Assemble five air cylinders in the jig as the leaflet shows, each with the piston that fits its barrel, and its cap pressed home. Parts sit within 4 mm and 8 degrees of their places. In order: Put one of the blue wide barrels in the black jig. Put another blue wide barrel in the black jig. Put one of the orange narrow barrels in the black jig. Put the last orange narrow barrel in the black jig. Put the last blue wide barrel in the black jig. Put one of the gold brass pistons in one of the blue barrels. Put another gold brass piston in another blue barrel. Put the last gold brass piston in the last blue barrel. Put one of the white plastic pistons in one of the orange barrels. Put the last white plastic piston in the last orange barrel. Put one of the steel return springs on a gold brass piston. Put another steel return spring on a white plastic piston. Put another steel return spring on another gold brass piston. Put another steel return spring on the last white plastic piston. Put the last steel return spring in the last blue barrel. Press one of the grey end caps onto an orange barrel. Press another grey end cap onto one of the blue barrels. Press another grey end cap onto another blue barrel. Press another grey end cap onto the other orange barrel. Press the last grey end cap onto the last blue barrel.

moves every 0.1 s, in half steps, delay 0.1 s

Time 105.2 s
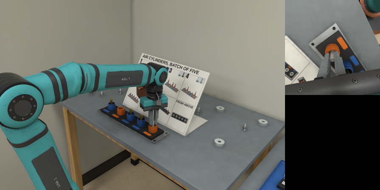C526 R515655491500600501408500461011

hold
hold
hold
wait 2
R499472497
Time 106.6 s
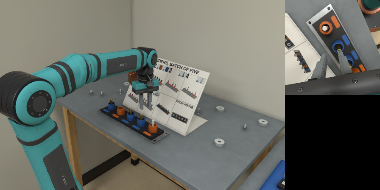C526 R505642507502600496410500455028

R432474622495486497500
R430476619495486497500
R428476620495486497500
R429480621495486497500
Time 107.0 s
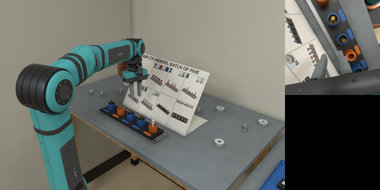C526 R494638528505600492414500448028

R432480623495486497500
R435482623495486497500
R439484623495486497500
R445486623495486496500
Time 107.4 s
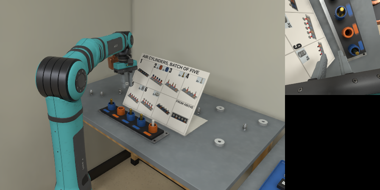C526 R483635549508599489419500441028

R456490627495486496500
R473494632494486495500
R492500634494486495500
R516508634492488493500
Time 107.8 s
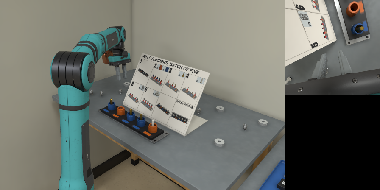C526 R476634571512598486424500435028

R535516630493488493500
R551520623494488494500
R562522620494488494500
R566524617497488494500
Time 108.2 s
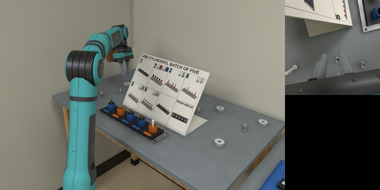C526 R482637593516597483429499430028

R568528617497490494500
R572530615499490496500
R573528614499488498500
R575530612499488498500
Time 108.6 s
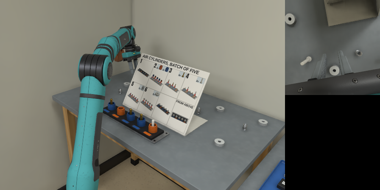C526 R493642613519596482433500425028

R573532608500488497500
R562536591500490497500
R545534569
R525522537
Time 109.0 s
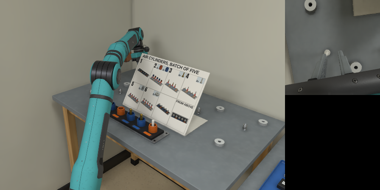C526 R505648631521596483439499421028

hold
R503500500
hold
hold
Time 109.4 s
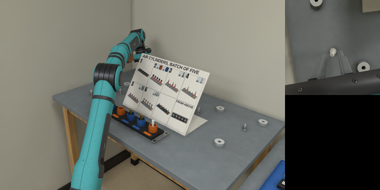C526 R507650635522596483439500421028

R499514498
R499528498
R499538498
R498534497
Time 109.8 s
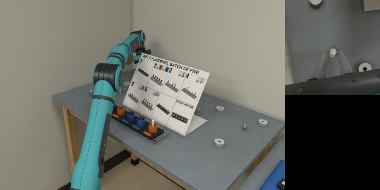C526 R507653635522596483439500421028

R498520497
R498508497
hold
hold
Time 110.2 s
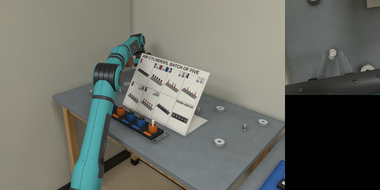C526 R507657635522596483439500421028

hold
R500496497500500500479
hold
hold
